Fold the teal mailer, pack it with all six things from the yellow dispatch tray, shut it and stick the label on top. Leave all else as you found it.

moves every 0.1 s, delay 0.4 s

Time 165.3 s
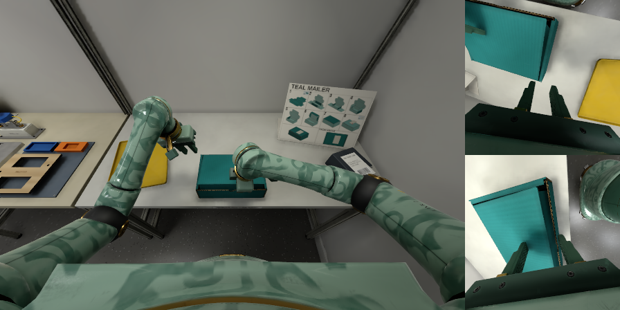C552 R505632326494598519501519402060e576585294 L460616348521596520402520503030e421599280 E500552

R500507499494500499500
R500505499
hold
hold
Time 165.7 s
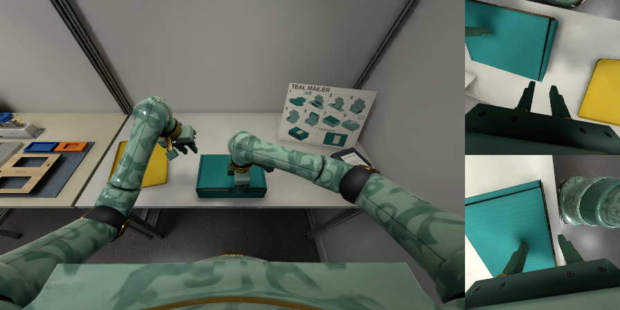C552 R505635325499600497502497400060e571583297 L460616348521596520402520503030e421599280 E500552

R500503500
R500504500
R500504499
hold
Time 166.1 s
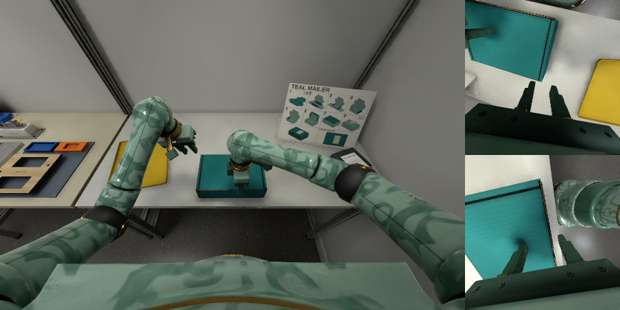C552 R505636325500600494502494400060e570583297 L460616348521596520402520503030e421599280 E500552

hold
R500486499499500500472 L500499500500500500494
R503470500
R513470501501500500500
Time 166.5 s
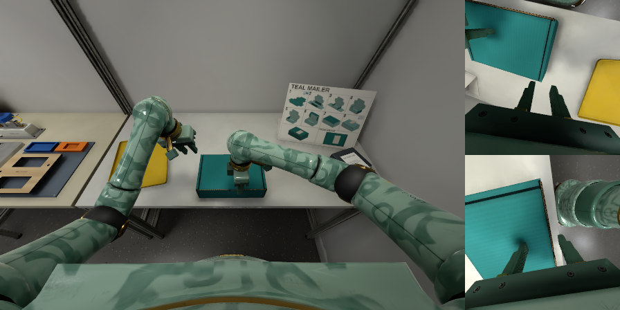C552 R505636325500600494502494400060e570583298 L460616348521596520402520503030e421599280 E500552

R525479501504500500500e525492498
R541491502508499501500e539501486
R553502503511499501500e551505475
R559506504512499501500e554505467
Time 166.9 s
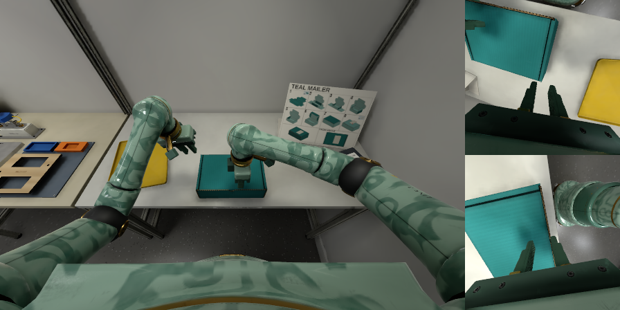C552 R508627325500600495502495400032e574578300 L460616348521596520402520503024e422599280 E500552

R560505504512499501500e553502462
R558505503512498501500e550497459
R558506503512498501500e547491456
R560506504512499501500
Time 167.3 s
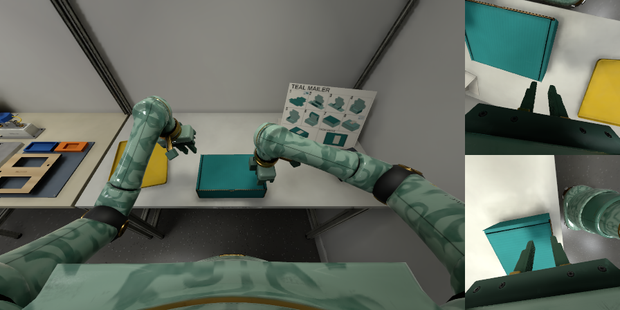C552 R529626326498599510503510401032e595579290 L460615348521596520402520503024e421599280 E500552

R560505503513499501500
R558504503514499501500
R558503503515499502500
R558503503516498502500
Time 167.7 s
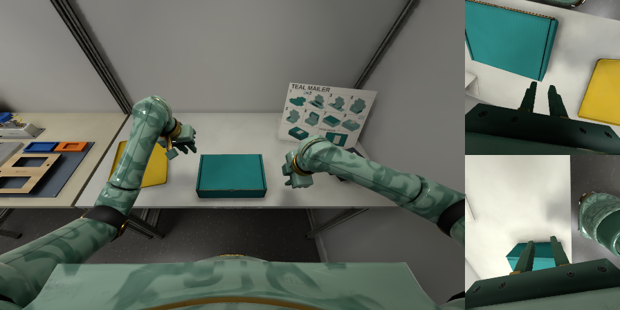C552 R556628328496596528505528404032e617575270 L460615348521596520402521503024e421599280 E500552

R559502503516498502500
R559502503517499503500
R555502502517499503500
R541501499513499502500
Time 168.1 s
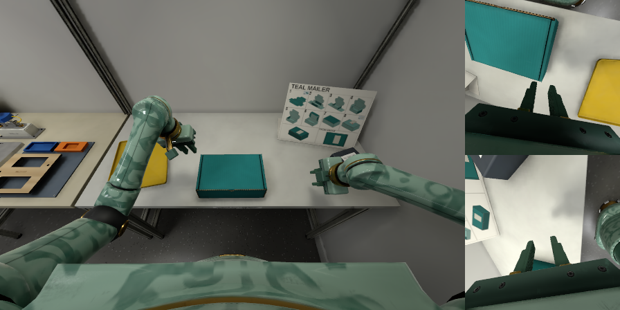C552 R582630329494587549507549413032e631560251 L460615348521596520402521503024e421599280 E500552

R527501498509499502500
R521501500508500501500
R520501499507500500500
R520500499507500500500 L500500500
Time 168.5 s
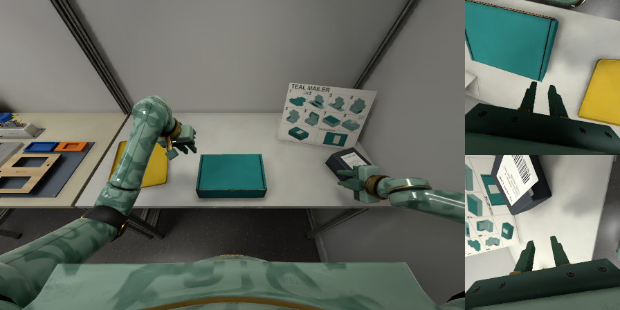C552 R605630330490573568507568427032e635545242 L460615348521596520402520503024e421599280 E500552

R521501499508500501500
R521501498508499501500
R520500497509499501500
R520499498509499501500
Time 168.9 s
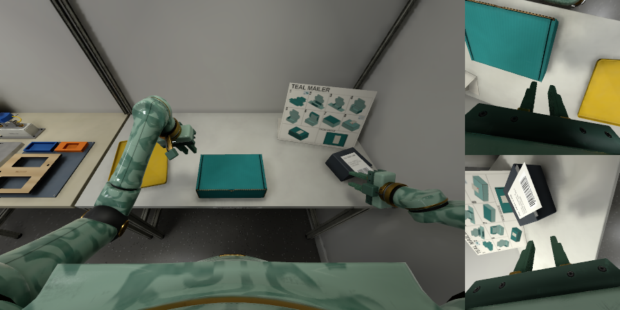C552 R614631330489565575507576436032e636543241 L460615348521596520402520503024e421599280 E500552

R521500498509499501500
R531499497514500501500
R540499495519499502500
R528500495513498501500
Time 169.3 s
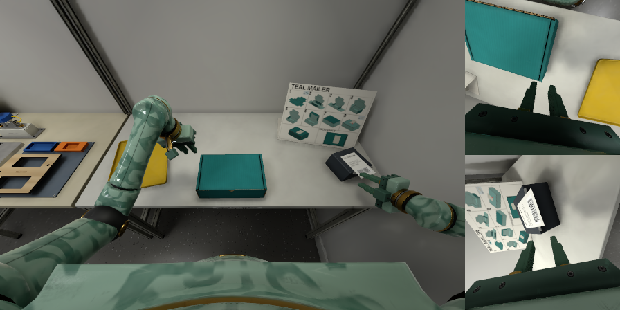C552 R623631329487554583506584446032e636543240 L460615348521596520402520503024e421599280 E500552

hold
R501499501501501500500
hold
R500499501501500500500
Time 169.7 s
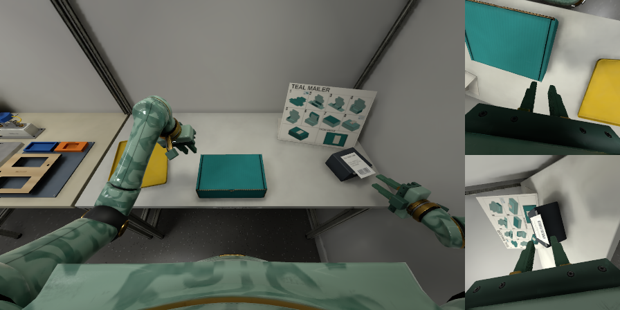C552 R637631327484535592506593465032e634551239 L460615348521596520402520503024e421599280 E500552

R500502510501498500500
R500506521500497500500
R499507524
R499507520500498500500
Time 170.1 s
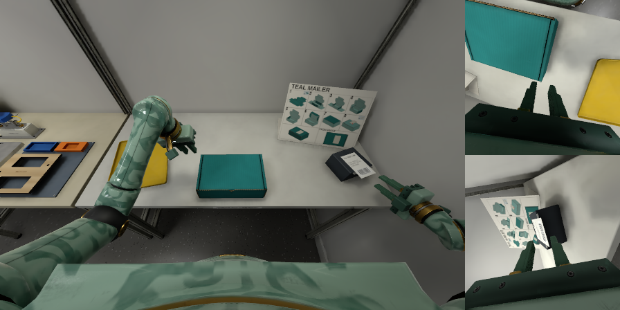C552 R637630328484534593506594466032e635551238 L460615348521596520402520503024e421599280 E500552

R498506516
R497506513
R498504508
hold
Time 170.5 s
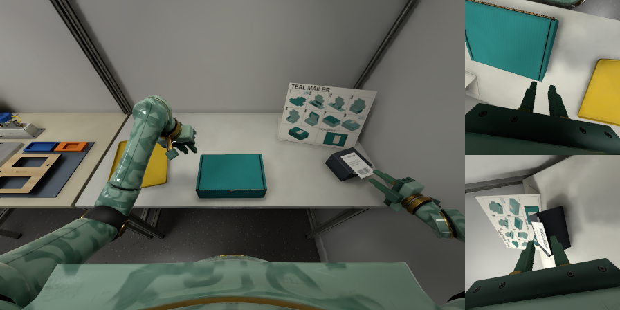C552 R637633337480534592507594467032e632560241 L460615348521596520402520503024e421599280 E500552

hold
hold
hold
hold
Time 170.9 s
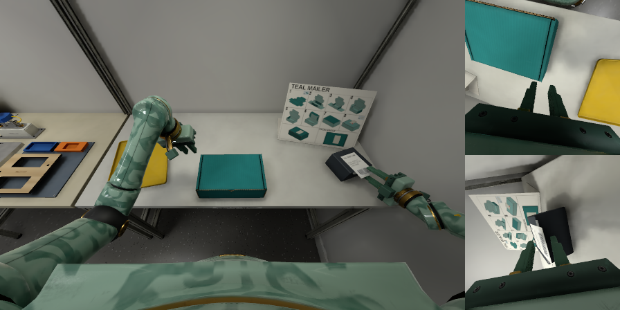C552 R636635340480534592507594467032e631564243 L460615348521596520402520503024e421599280 E500552

R500499499
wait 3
R500500500500500500468
hold
hold
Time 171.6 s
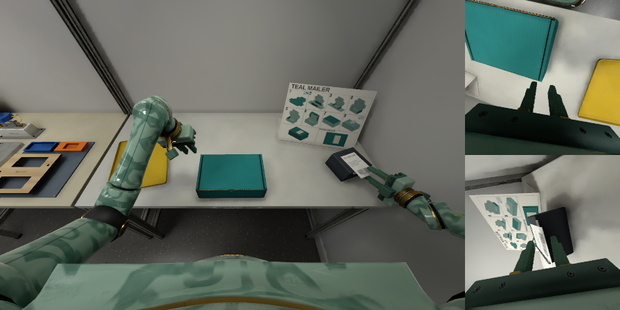C552 R636635340480534592507594467032e631563243 L460615348521596520402520503024e421599280 E500552

hold
hold
hold
R501498496
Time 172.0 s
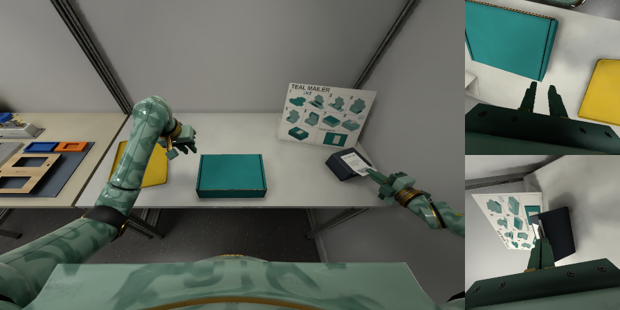C552 R637634341480533592508594468000e631564244 L460615348521596520402521503024e422599280 E500552

R502487491
R503475487
R502470487
R497471489
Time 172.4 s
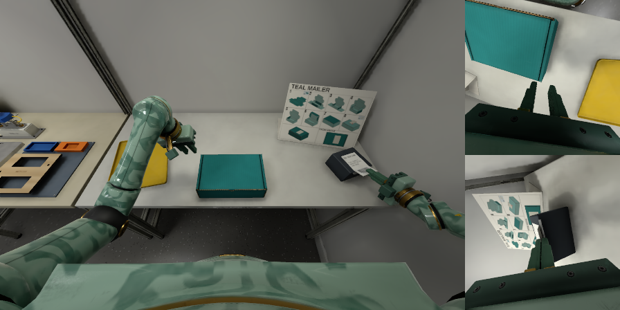C552 R636634340480533592508594468000e631563243 L460616348521596520402520503024e421599280 E500552

R489475492500501500500
R478483494501502500500
R464490496501502500500
R453494499502503501500
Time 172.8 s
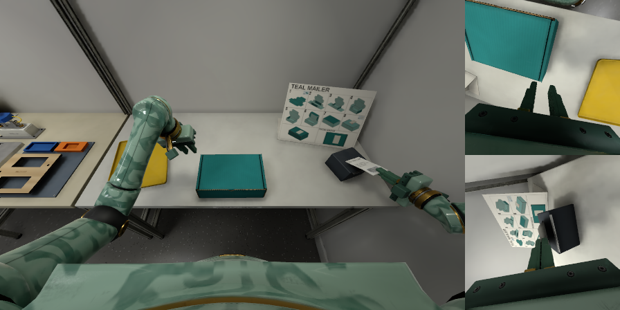C552 R637622335480534592507594467000e635547240 L460615348521596520402520503024e421599280 E500552

R449495500502503501500
R448495500502503500500
R448495500502503500500
R447496500502503500500
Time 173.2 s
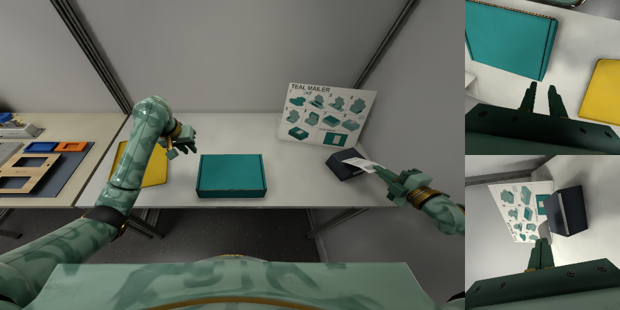C552 R622617333484533593506594468000e636540241 L460615348521596520402520503024e421599280 E500552

R448496500502503500500
R447495500502503500500
R448496499502503500500
R448497499502504500500
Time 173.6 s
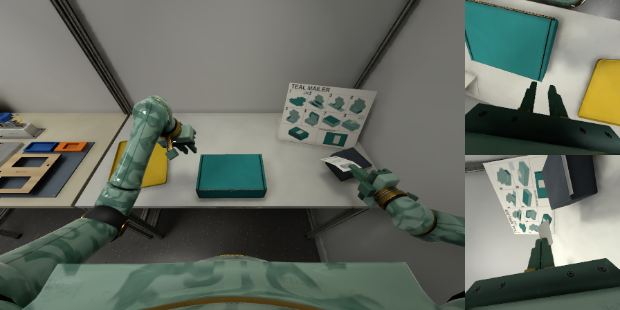C552 R599615334489531595504595470000e635548240 L460615348521596520402520503024e421599280 E500552

R448498500502504500500
R448499500502503500500e470551506
R449500499502503500500e465549508
R448500499502503500500e459548507
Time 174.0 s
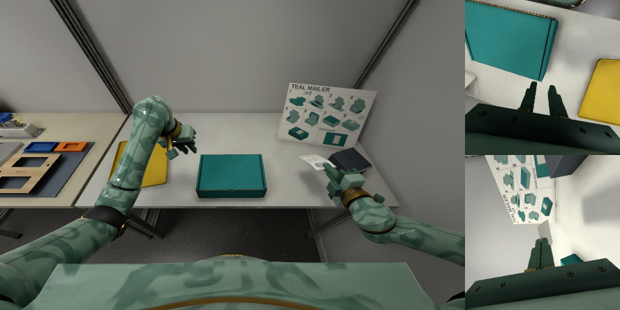C552 R575614333495528596502596472000e629568240 L460615348521596520402520503024e421599280 E500552

R448501500502503500500e453545507
R448501500502504500500e449540507
R448501499502504500500e447535507
R448501498502503501500 L505501500499500501500
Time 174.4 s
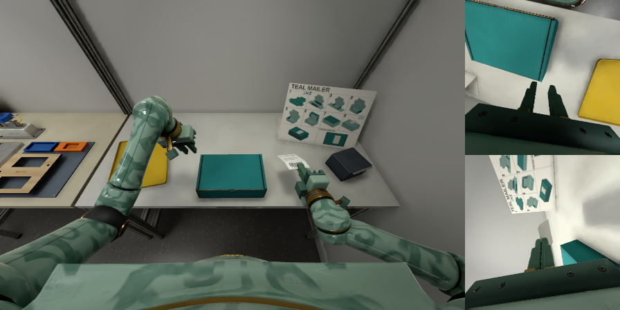C552 R552615333500526597501597474000e613590243 L460615348521596520402520503024e421599280 E500552

R448500499502503501500 L517504500498500502500
R448500499502504500500 L525506501496499504500
R449501499502503500500e445513507 L528508501495499504500
R451503499501503500500e450507507 L528507502496500504500
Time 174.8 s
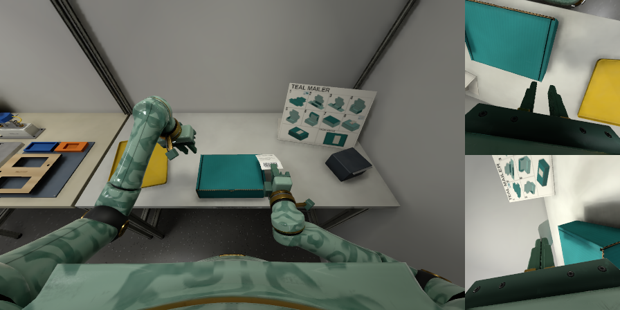C552 R529616333505523597499597477000e590606246 L461616348520596520402520503024e422598280 E500552

R458506499501503500500e456503505 L527507501496500504500
R469512498 L528507501496500504500
R485520498 L528506501496499504500
R497522497500500501500 L528506501496499504500
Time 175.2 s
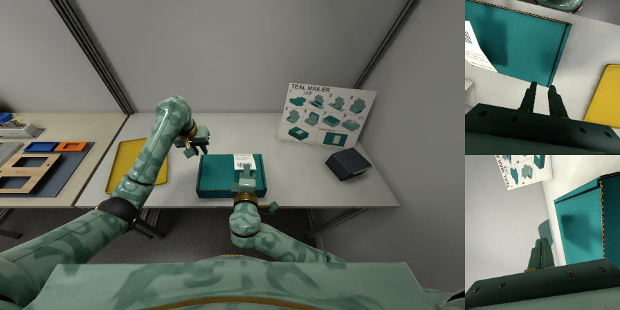C552 R506617333511521597498598479000e565613248 L473619348514598514401514501024e431596285 E500552

R501519494 L528507501496500504500
R500516493 L528507501496500504500
R500514494 L527506501496500504500
R500510496 L522504501497500503500
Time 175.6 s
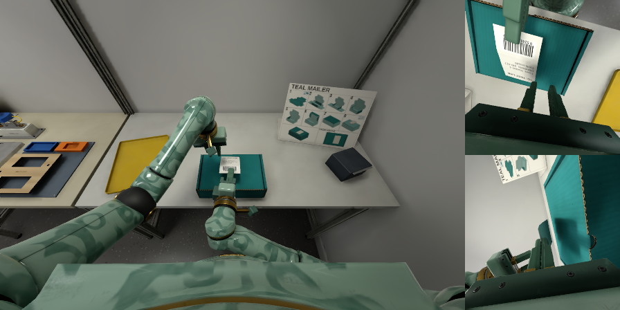C552 R498625332513520597497598480000e556613248 L485622349507600507400507499024e441593290 E500552

L511502500499500502500
hold
hold
hold
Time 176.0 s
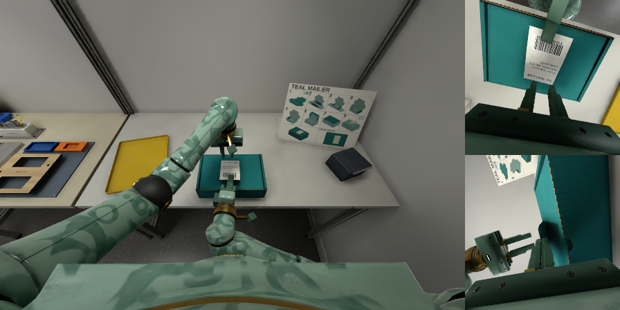C552 R498631330513520597497598480000e556613246 L496625349500600501400500499024e452587294 E500552

L500509500
L500519500
L500522500
L500519500
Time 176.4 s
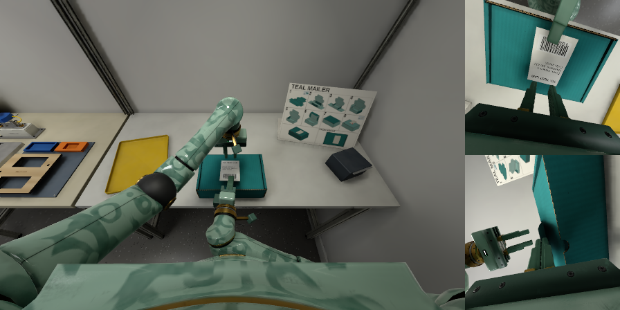C552 R498631330513520597497598480000e556613246 L497625349500600501400500499024e452586294 E500552

L500515500
L500511500
hold
R500500499 L500502500
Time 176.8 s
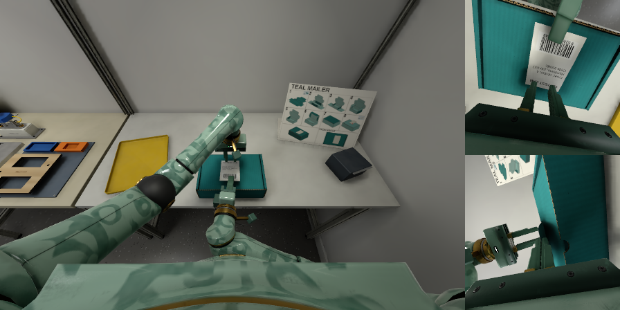C552 R498631330513520597497598480000e556613246 L497634349500600501400500499024e452588293 E500552

hold
hold
R500499499500500500516
hold
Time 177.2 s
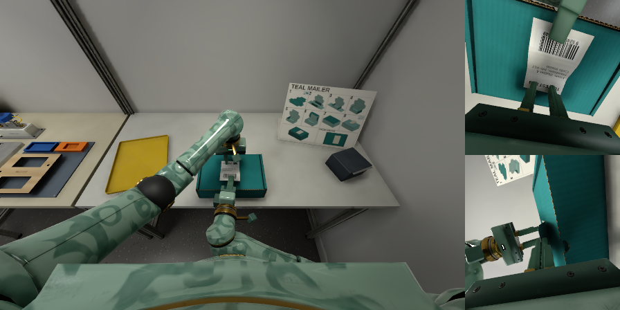C552 R498631330513520597497598480000e556613247 L497637350500600501400500499024e452588293 E500552

hold
hold
R500499498
R499498490
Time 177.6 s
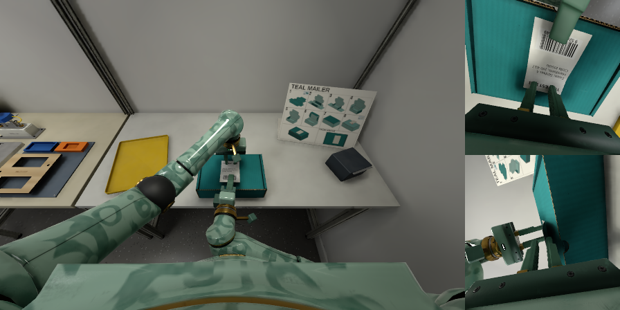C552 R498631330513520597498598480016e556613247 L497637350500600501400500499024e452588293 E500552

R500496483
R514497487
R529499494 L500500499
R538500499e537497497 L500493497
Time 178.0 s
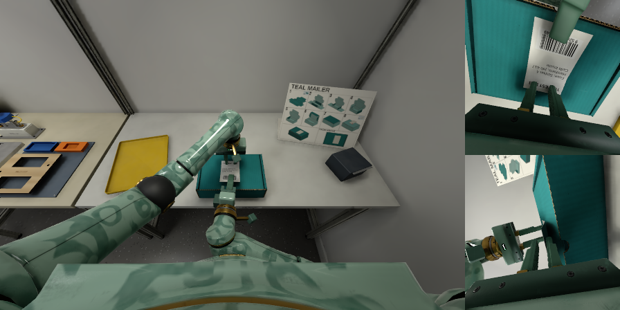C552 R498631328513520597497598480016e557613245 L497637350500600501400500499024e452588293 E500552

R540499500500500501500e539495498 L500486494
R539497500496501503500e535494494 L500489483
R539494500492503505500e531494491 L500498474
R537490500487505508500e524494490 L500506480
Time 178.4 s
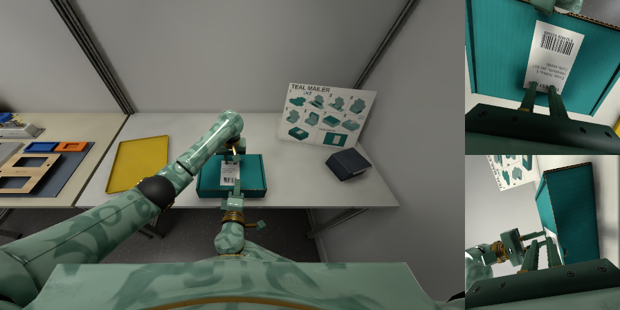C552 R509630324512520597498598480016e568613241 L497636349500600501400500499024e451588292 E500552

R536487500482506511500e518494489 L500511491
R535486500480506512500e512496490 L500510498
R534485500480506513500e506498492 L499507500
R534484499480506513500e499500496 L500503499
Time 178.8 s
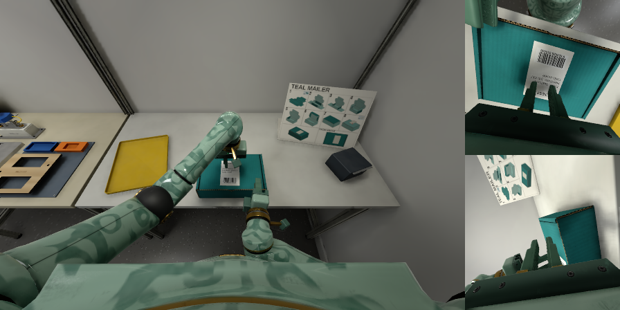C552 R526627324514533593488594468016e582610238 L497634341500600502400500499024e450594287 E500552

R531485498481506512500e493503499 L500500499
R518491499488504507500 L500493497
R505497499 L500486493
R501500499499501500500 L500489482
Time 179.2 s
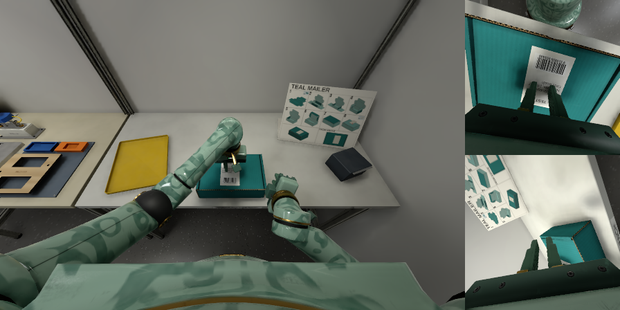C552 R541620324511562578467576444016e586609235 L497637341500600501400500499024e449594287 E500552

L500498472
R500500500 L500506479
L500511491
L500511498
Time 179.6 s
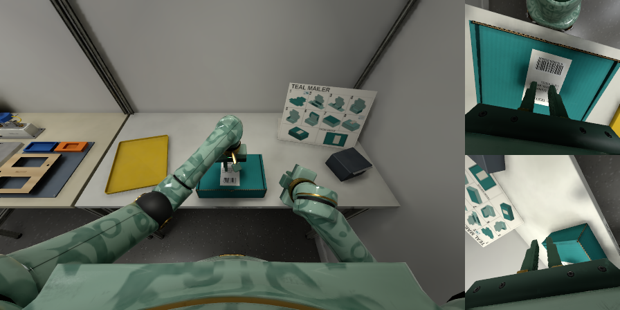C552 R546618323509571570461567437016e584609235 L497633337500600501400500499024e450596284 E500552

L500507499
L500503499
hold
hold
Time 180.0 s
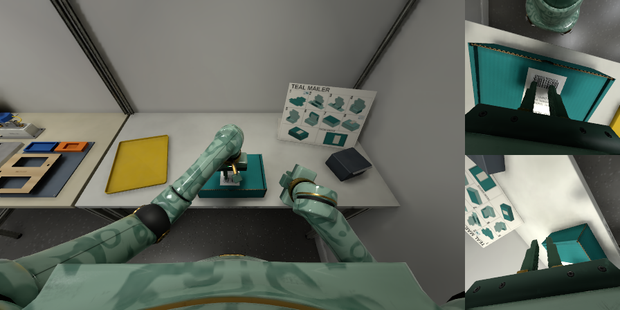C552 R546618323509571570461567437016e583610235 L497637331500600501400500499024e448600280 E500552

L500499499
L500485499
L500472499e505495505
L500479500
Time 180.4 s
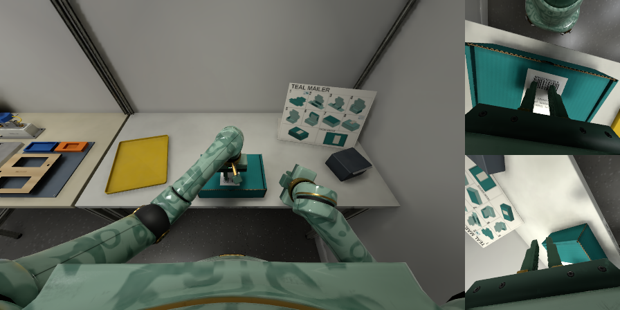C552 R546618323509571570461567437016e583610235 L497637331500600501400500499024e448600280 E500552

L500492500
hold
hold
R500499500500500500540 L478491500503500498540e469502503
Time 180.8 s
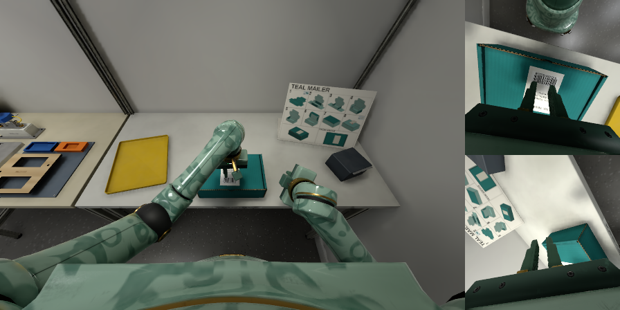C552 R546618323509571570461567437016e583610235 L497630331500600501400500499024e449599281 E500552

R500499500500500500540 L456483499507501495540e437501506
R498499500500500500539 L447481498508501494540e425495504
L447482497508501495516e427489499
L450482497508501495500e439491488
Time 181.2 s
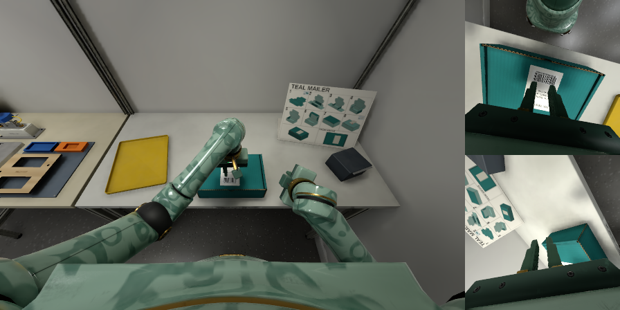C552 R546618323509571570460567437031e583610235 L493628331501600503400501499024e444599282 E500552

R501500499 L450481498508501495500e450495478
L449481498507501495500e457497473
L451482498507501495500e463497473
L470489499
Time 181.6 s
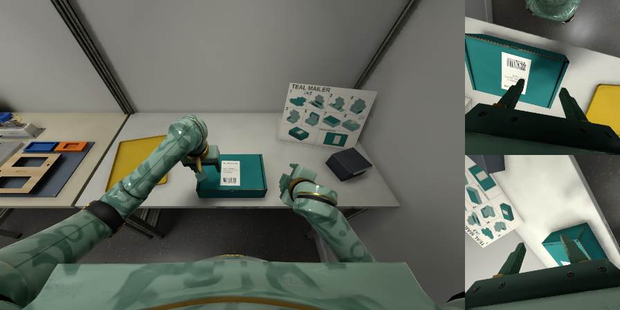C552 R546618324509571570461567437070e583610235 L471620330510598516401510501070e414596280 E500552

L491497500501500500500
hold
hold
hold
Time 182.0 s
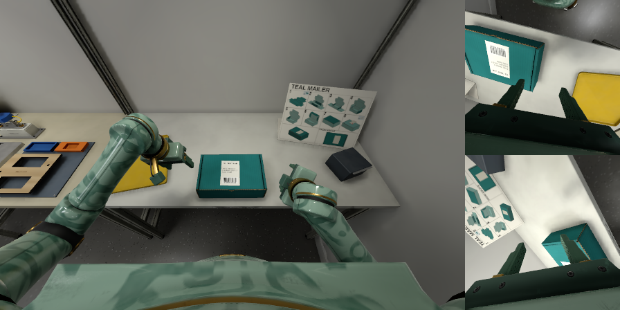C552 R546618323509571570461567437070e584610235 L453613330518595525402517504070e399595270 E500552

hold
hold
hold
hold
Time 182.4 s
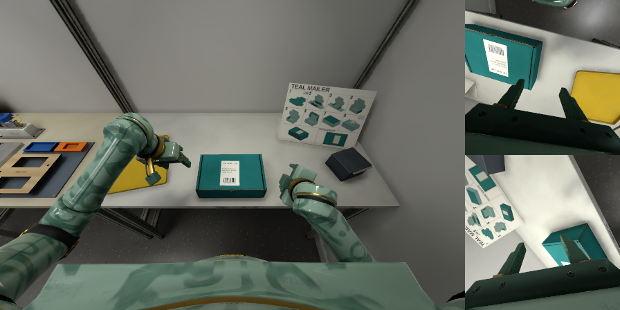C552 R546618323509571570461567437070e583610235 L452613330517595525401517504070e399595270 E500552

hold
hold
hold
hold
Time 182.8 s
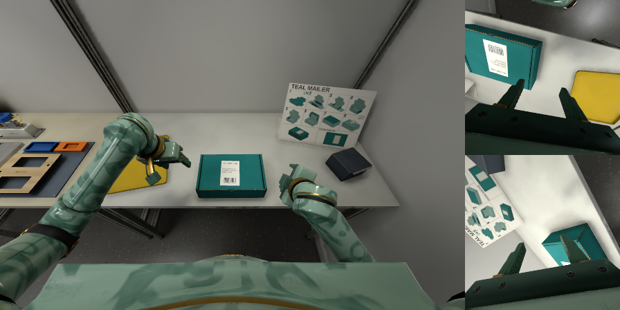C552 R546618323509571570460567437070e583610235 L452613330517595525401516503070e399595270 E500552

hold
hold
hold
hold
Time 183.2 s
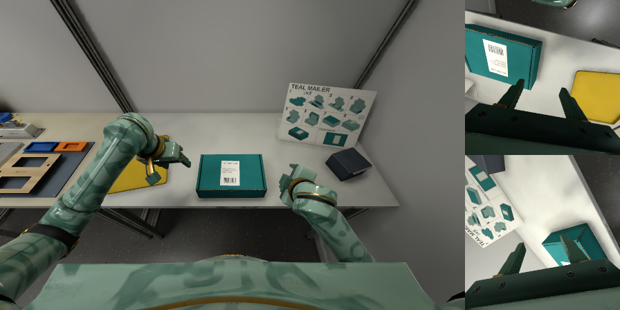C552 R546618323509571570460567437070e583610235 L452613330517595525401516503070e399595270 E500552

hold
hold
hold
hold
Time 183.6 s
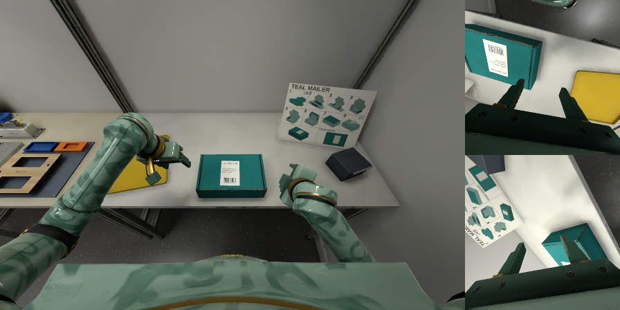C552 R546618323509571570460567437070e583610235 L452613330517595525401516503070e399595270 E500552

done
